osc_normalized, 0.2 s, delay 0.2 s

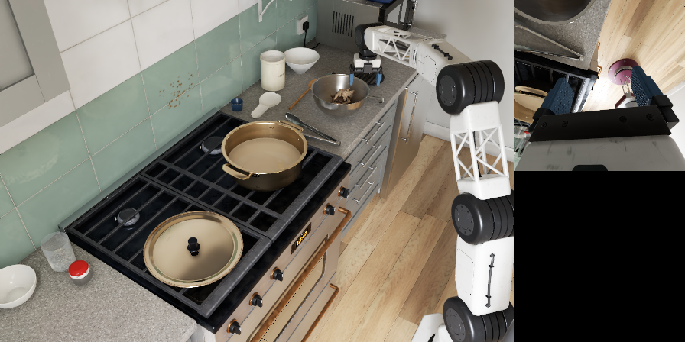R 711 -632 278, -1 1 -100, -85 -52 0, 94. Camera 65 1016 1285, 44 -62 -65, -82 -57 -2

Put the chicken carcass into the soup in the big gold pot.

[0.234, -0.150, -0.092, 0.005, 0.005, -0.209, -1.00]
